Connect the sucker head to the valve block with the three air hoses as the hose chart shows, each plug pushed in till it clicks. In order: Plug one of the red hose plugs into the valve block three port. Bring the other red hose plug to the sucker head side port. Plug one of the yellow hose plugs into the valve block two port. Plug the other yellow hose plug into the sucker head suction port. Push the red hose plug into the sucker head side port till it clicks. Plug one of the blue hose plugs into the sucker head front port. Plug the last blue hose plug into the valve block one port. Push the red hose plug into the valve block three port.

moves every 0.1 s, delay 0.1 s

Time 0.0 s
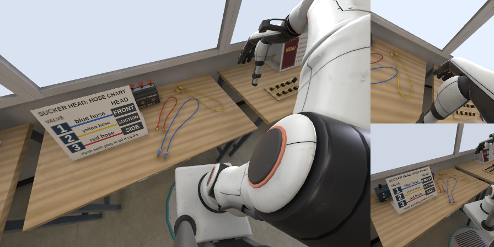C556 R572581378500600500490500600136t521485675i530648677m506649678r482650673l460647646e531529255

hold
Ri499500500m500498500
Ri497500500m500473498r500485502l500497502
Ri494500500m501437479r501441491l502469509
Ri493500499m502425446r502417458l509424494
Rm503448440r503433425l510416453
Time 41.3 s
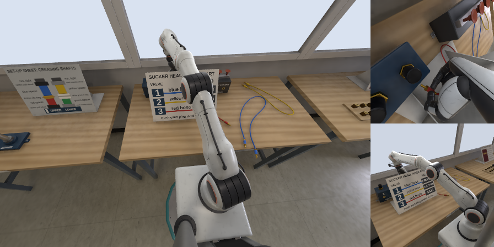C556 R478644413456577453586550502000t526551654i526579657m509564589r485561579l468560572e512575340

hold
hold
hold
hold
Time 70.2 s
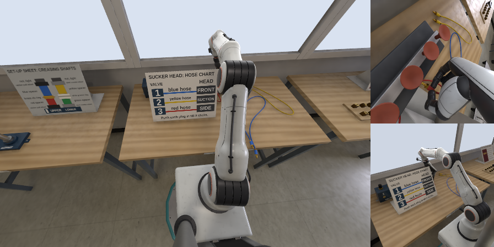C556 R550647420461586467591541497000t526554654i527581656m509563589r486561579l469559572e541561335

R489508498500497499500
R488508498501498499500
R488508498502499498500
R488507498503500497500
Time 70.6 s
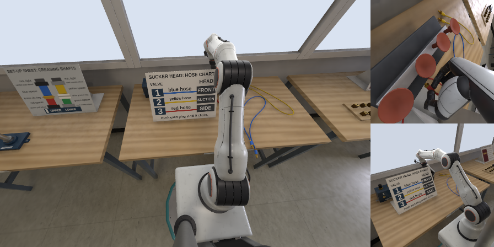C556 R546651420463586466592539501000t528554654i526581655m509563589r486561579l469559572e538561335

R488507498503501497500
R489507498503501497500
R489507499504501497500
R489506499505501497500
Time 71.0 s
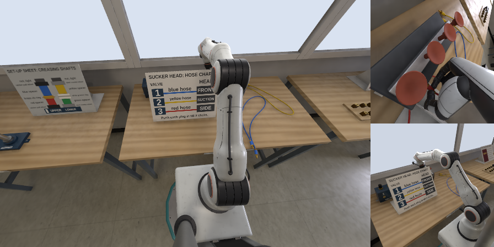C556 R541655419467589470594535501000t528554654i526581655m509563589r486561579l469559572e535559333

R491505498505502497500t501515493
R494503499503502498500
R496502500503501499500
R498501502503501499500
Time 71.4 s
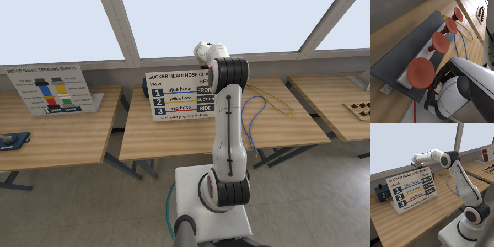C556 R537657420470592476595531501000t527554654i526581655m509563589r486561579l469559572e533556331

R499500503503501500500
R500500504504501500500
R500501504505502500500
R499500504505502500500
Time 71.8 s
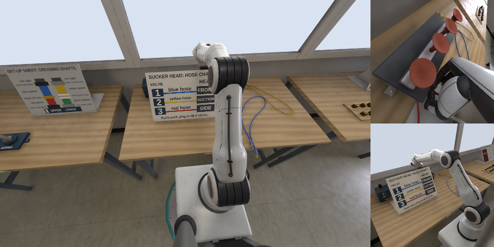C556 R536658422470594481595531501000t527554654i526581655m509563589r486561579l469559572e532556330

R499499506504502500500
hold
R500498505501500500500
hold
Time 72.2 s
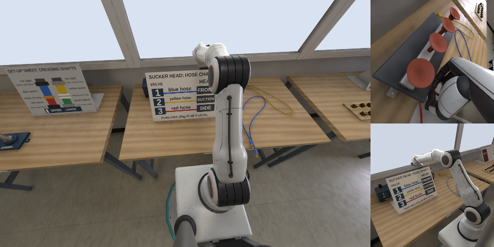C556 R536659423469594486595531500000t525554654i526581655m509563589r486561579l469559572e532554329

hold
R501498501498498500500
R502497498496497500500
R503496494493496500500
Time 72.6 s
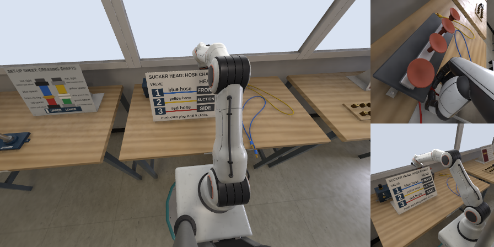C556 R536658423470594484595531500000t526554654i526581655m509563589r486561579l469559572e532554329

R503495491491496500500
R505491493491496501500
R506488497491497503500
R507486499491497504500
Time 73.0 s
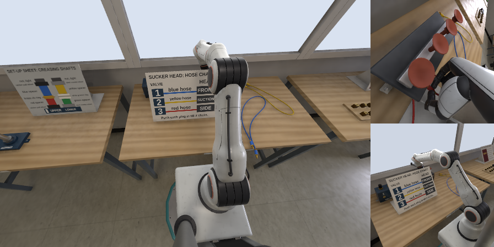C556 R538655419470591472595532502000t526553654i526581655m509563589r486561579l469559572e532557331

R507487499491497504500
R508487499492497503500
R509488499494497503500
R509488499494497504500
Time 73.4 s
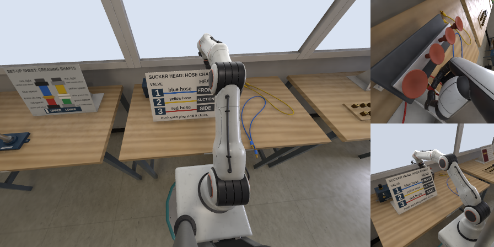C556 R541650419467586460593536502000t526554654i526581655m509563589r486561579l469559572e534563336

R509487499494498504500
R508490499495498503500
R506492499496498502500
hold
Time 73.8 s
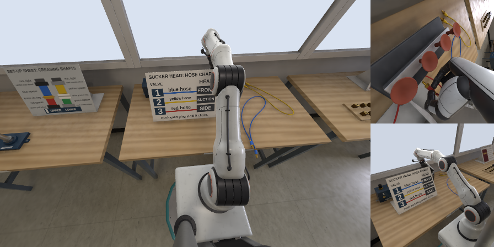C556 R544645418465581453591541502000t526554654i526581655m509563589r486561579l469559572e537568340

hold
hold
hold
R499501499501499499500
R498503499502497498500
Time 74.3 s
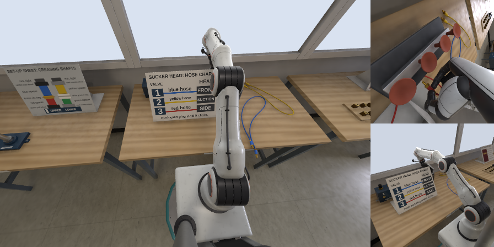C556 R544644418465580451591541502000t526554654i526581655m509563589r486561579l469559572e537569341

R497505499503495497500
R496507499504496497500
R494509500506499497500
R492510500507502497500
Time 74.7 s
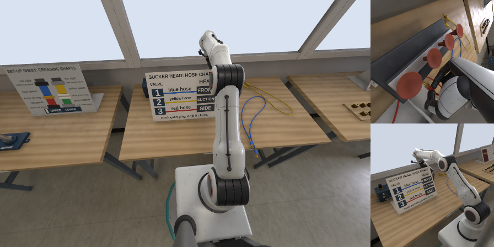C556 R543647418470583452592538508000t526554654i526581655m509563589r486561579l469559572e535566338

R491510499508503498500
R491510499508503498500
R492510499508503497500t501515492i503486492
R492509500508503497500
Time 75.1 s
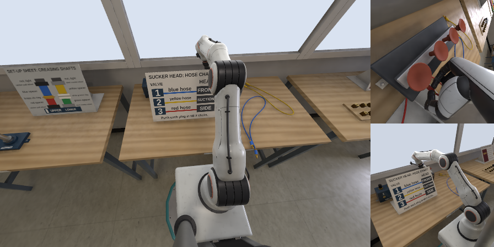C556 R540652419472588462594534509000t526554654i526581655m509563589r486561579l469559572e533560334

R494507500507503499500
R497504500506502500500
R499502499504501500500
R499500499503501500500
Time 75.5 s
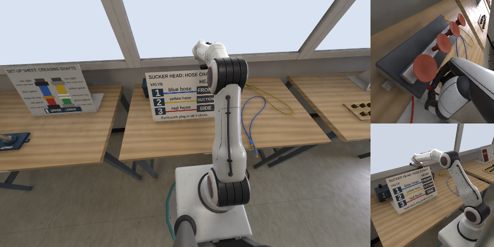C556 R537656420472592472595531509000t526554654i526581655m509563589r486561579l469559572e532556331

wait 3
R501499499
hold
R501499500501500500500
R501499502502501500500
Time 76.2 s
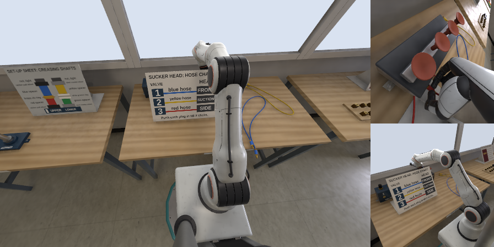C556 R537657420472593475595531509000t526554654i526581655m509563589r486561579l469559572e532555329

R501500503503502501500
R500500503503501501500
R500500503503501501500
R499500504504501501500
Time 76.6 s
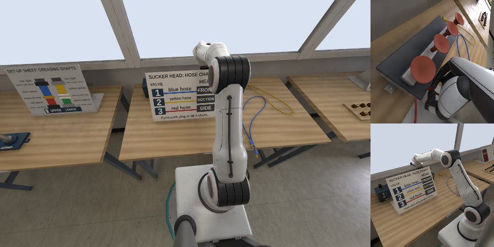C556 R537657422471593478595531508000t526554654i526581655m509563589r486561579l469559572e532555329

R500501503504502501500
R501500502503502500500
R502500502
R502501502501501500500
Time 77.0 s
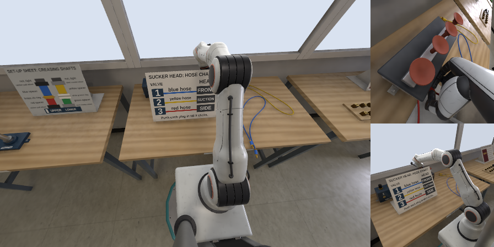C556 R536658423470594484595532507000t525554654i526581655m509563589r486561579l469559572e532554328

R502501502501502500500
R501500503501503500500
R500499503501503500500
hold
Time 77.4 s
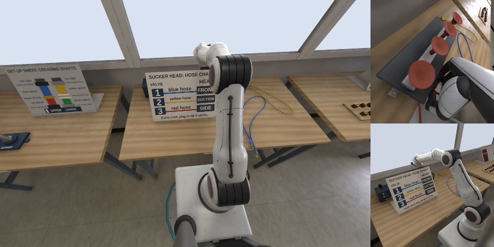C556 R537658424469594486595532505000t524554654i526581655m509563589r486561579l469559572e533554329

hold
hold
R500499503502503500500
R499499506503505501500
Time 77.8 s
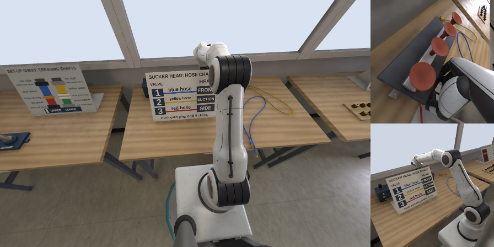C556 R537658425469594487595532503000t524554654i526581655m509563589r486561579l469559572e532554329

R499498508501505500500
R500498510500503500500t506515493
R499498511500502500500
R499498512
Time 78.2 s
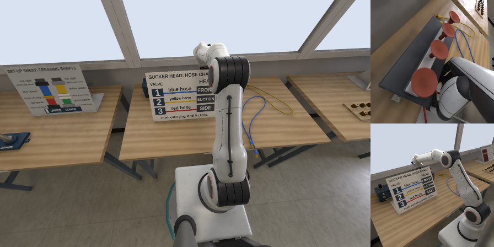C556 R536658427468594491595532497000t522555654i526582656m509563589r486561579l469559572e532555330

hold
Rt504514493i502485492
hold
hold
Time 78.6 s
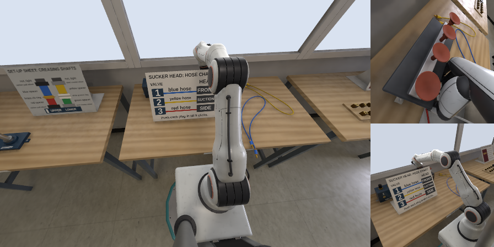C556 R536658429468594493595532496000t522555654i526582656m509563589r486561579l469559572e532557331

R500498501499495500500
R501498497500493500500
R502498495500493500500
R502499494500493500500
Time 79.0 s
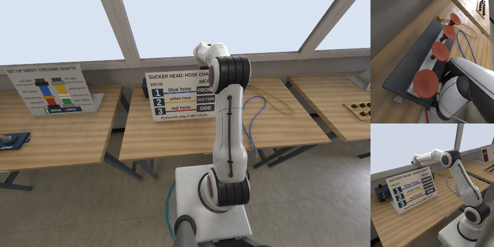C556 R536658428468594493595532500000t523554654i526582656m509563589r486561579l469559572e532555329

R502499494
hold
hold
hold
R501499498t500508496i501492496
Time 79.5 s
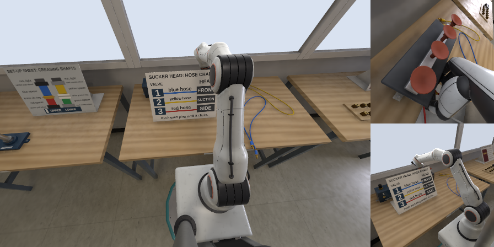C556 R537658427468594492594533505000t525554654i526581656m509563589r486561579l469559572e533553327

R501499499t499500500i500499500
Rt500499500i500501500
Rt500499500i500502500
Rt500498500i500503500
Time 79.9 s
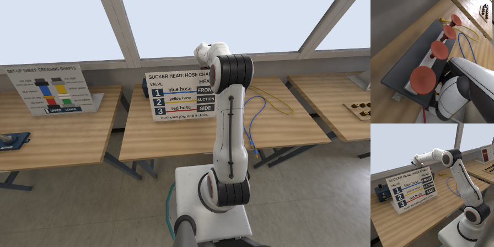C556 R537658427468594492595532505000t525552654i526582656m509563589r486561579l469559572e533553328

R501499498499499500500t500497500i500503500
R502497495496498500500t500490500i499509500m500499506r500498505l501498505
R503494494493497500500t499490500i498510500m500498510l500498504
R504491495491497500500t499494500i499506500m500498510r500497509l501497508
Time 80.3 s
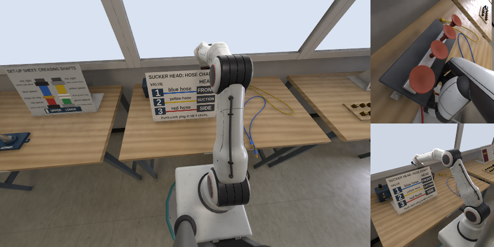C556 R537657426469594487594532505009t525545654i525590656m509562593r486560582l469558575e533553328

R505490496492497500500i500501500m500500508r500499506l501499504
R508491498494498501500m500501506r500500505
R512492499495498502500i500499500r500500503l500500502
R515491499497498503500i500499500r500500503
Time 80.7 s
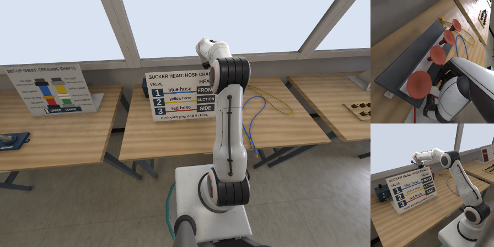C556 R540654424469592477594533505014t524542654i524593656m509562604r486558590l470556580e534557331

R516490500498498503500r500500503l500500502
R515489500498498502500r500499502l501500503
R514489500498498502500
R513489498499498502500
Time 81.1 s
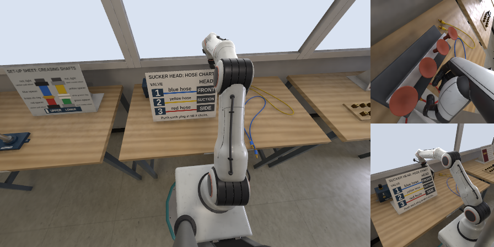C556 R546649424466590472593537507014t524542654i524592656m509562605r486557593l470556583e537558333

R514488497499498502500
R515486497500498501500
R515484498500497501500
R517481499501496501500
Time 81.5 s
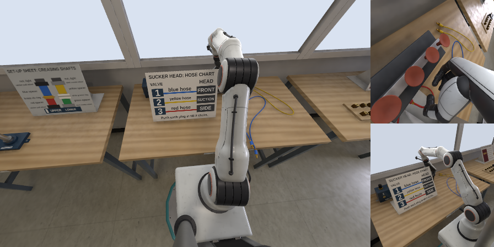C556 R552644423465589470591539509014t524542654i524592656m509562605r486557594l470556584e540558332

R521481500502495500500
R526481501504494499500
R529483503505493498500
R533487505506492498500
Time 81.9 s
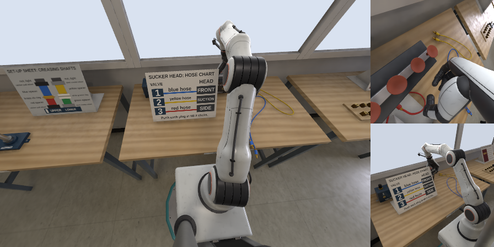C556 R562636424467590471590539518014t524542654i524592656m509562605r486557594l470556584e543555329

R535491507507492498500
R538496508508492497500
R540500510509492496500
R542504512510492496500
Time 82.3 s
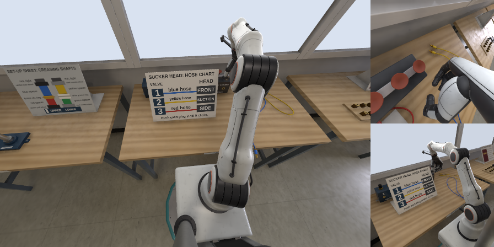C556 R578634428474594476588533533014t524542654i524592656m509562605r486557594l470556584e548553326

R544507514511492496500
R546509515513492495500
R546512515514492495500
R546514516514492495500
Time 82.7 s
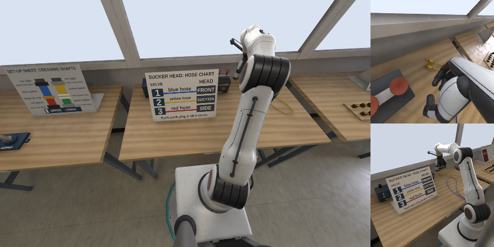C556 R598637435482598488584522549014t524542654i524592656m509562605r486557594l470556584e554552324

R546517516514492494500
R545519516515492494500
R542519515515493494500
R538519514514494494500
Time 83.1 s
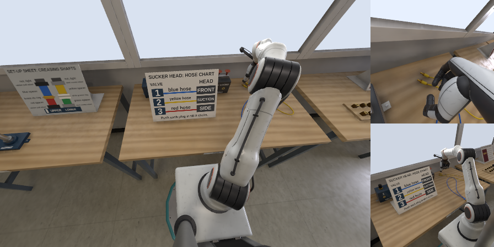C556 R618645443489599504578506563014t524542654i524592656m509562605r486557594l470556584e561554324

R532518511513495495500
R525513508511496495500
R517509505508498496500
R508504503
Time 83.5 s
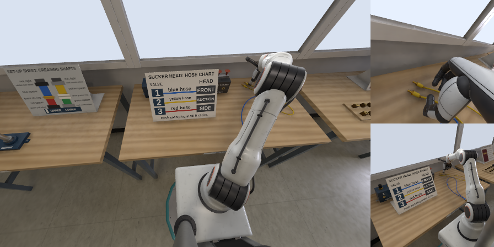C556 R631652449495598518572491568014t524542654i524592656m509562605r486557594l470556584e567557325

hold
hold
R499499499
hold
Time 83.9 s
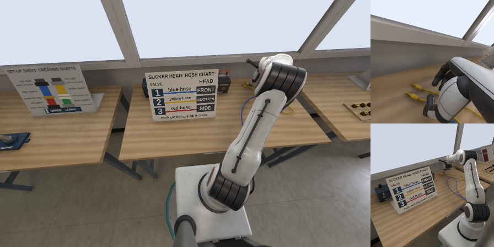C556 R633653450496598521572489568014t524542654i524592656m509562605r486557594l470556584e569558325

hold
R498499499
R498499500
R498499500
hold
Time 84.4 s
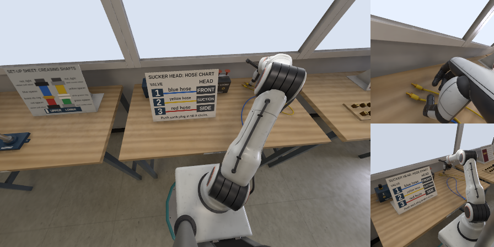C556 R632653450496598521572488568014t524542654i524592656m509562605r486557594l470556584e568558325

hold
hold
R494503502501500498500
R490508504502501497500
R489511505502501496500
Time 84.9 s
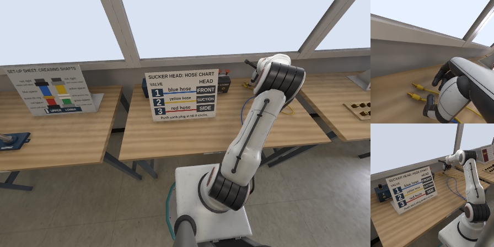C556 R631654451498598521572487568014t524542654i524592656m509562605r486557594l470556584e568558325

R491510504502501496500
R492510503501501496500
R492510503501500497500
R493512503501500498500
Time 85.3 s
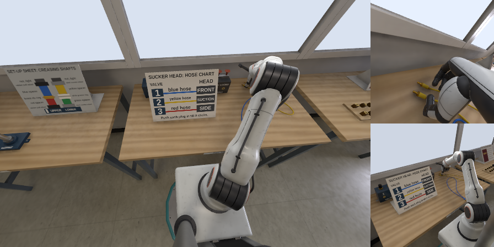C556 R628659453503597523572481566014t524542654i524592656m509562605r486557594l470556584e566559327

R496515501
R498515500501500499500
R499513499
R500509499
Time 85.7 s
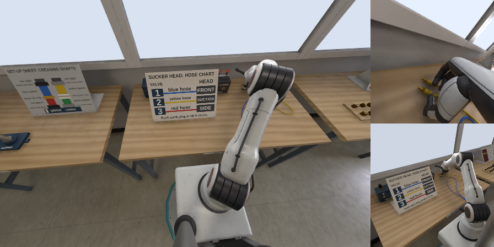C556 R626666454505597524572480566014t524542654i524592656m509562605r486557594l470556584e565561329

R500506499
R498503497499498501500
R497501496498496503500
R497500495498495503500t500499501
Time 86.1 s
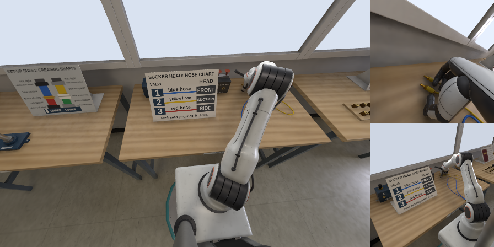C556 R626669453503597524571481568013t524542654i524592656m509562605r486557594l470556584e566562330

R497500495498495503500
R496500495497495503500t500498501
R496500496497495504500
R496500495497494504500
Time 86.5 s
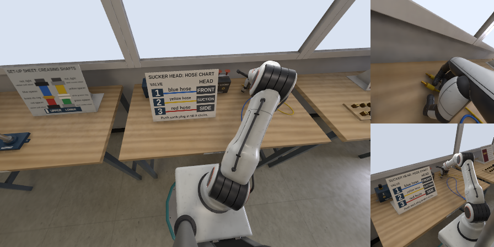C556 R624669452497598520566487574014t525542655i524592656m509562605r486557594l470556584e567562329

R496500494496494504500
R495501493495493505500
R494501494494491506500
R496502495496493504500
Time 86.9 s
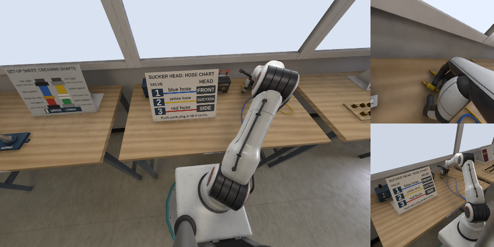C556 R622670449489599512560497580014t525542654i524592656m509562605r486557594l470556584e569563329

R498503497t499498501
hold
hold
R499503499500502501500t500504500i501495500
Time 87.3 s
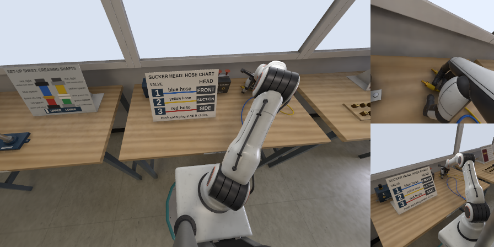C556 R621670448486599509556500583014t524542654i525592656m509562605r486557594l470556584e571564329

R498503500500503500500i500495500
R498503501500503500500
R498503500500503500500t500502501i500496501
Ri500496501
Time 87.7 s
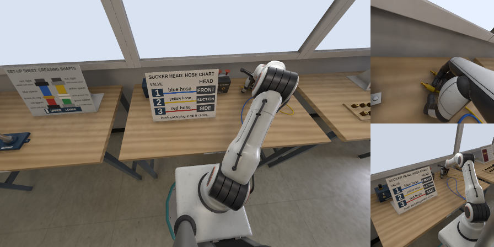C556 R621670449486598510559500581007t524546654i525587656m509562605r486557594l470556584e571564329

Rt500502501i500496501
R499503499t500503500i500495500
Rt500503500i500495500
R499499498t500503500i501495500
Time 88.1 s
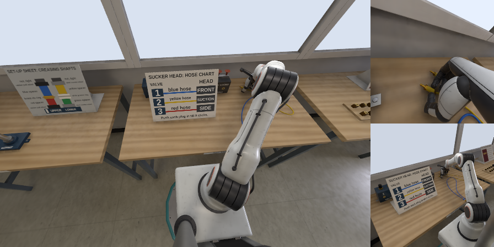C556 R621670449486599511560500580002t524548654i526582656m509562605r486557594l470556584e570564330

R499495498t500501500i500498500
R499491498t501507497i501493496m500500497r500501497l500500498
R499488499t502513493i503488492m500500495r500500496l501500496
R500485500t501511495i502490494r500500496l501501496
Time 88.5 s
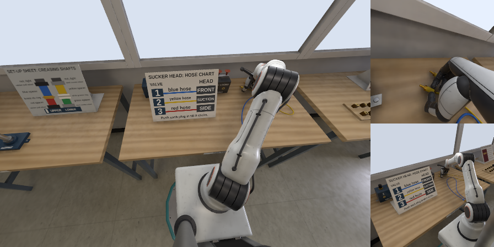C556 R621668449486599510560500580000t524550654i526579656m509562603r486558592l470556583e570563329

R500484500t501507498i501493498m500500495r500500496l501501496
R500481499i500494498m500500496r500500496l501501497
R499481498m500500496r500501496l500501497
R499487499m500500496r500501496l500501497
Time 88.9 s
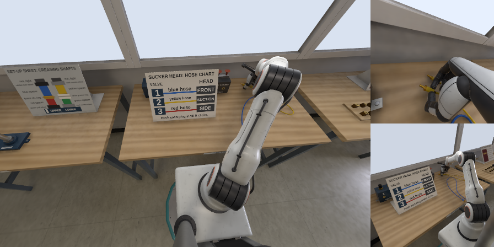C556 R621661449486599510560500580000t524550654i526579656m509562597r486557587l470557578e569561327

R499495499499500500500m500500496r499501496l500501497
Rt501508497i501492496m500500496r499501496l500501497
Rt501507497i501493496m500501496l500501497
Rr500502498
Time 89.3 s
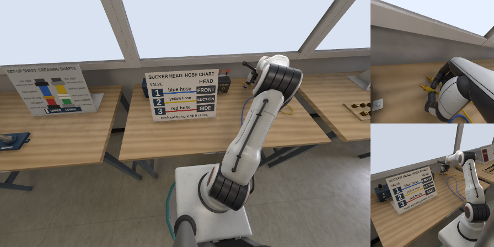C556 R621660449486599509560501580000t524550654i526579656m510562591r486559581l469559574e569560327

Rm500501498r500502498
R500498500
hold
R500498499
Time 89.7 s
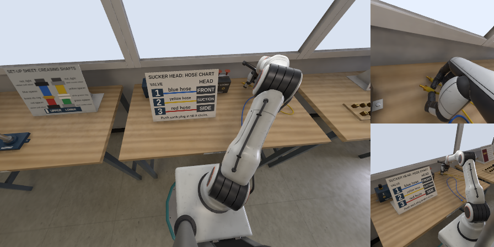C556 R621659449486599509560501580000t524550654i526579656m510564589r486560580l469559572e569560327

hold
hold
hold
hold
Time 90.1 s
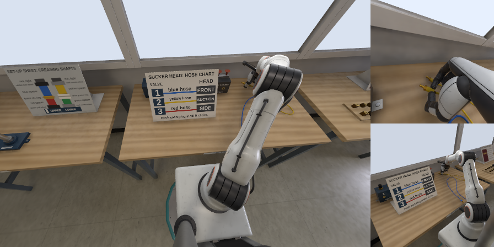C556 R621659449486599509560501580000t524550654i526579656m510564589r486560580l469559572e569560327

hold
hold
R498489498500498499500
R497479498499496499500
R497468497499494499500t501508497r500501499
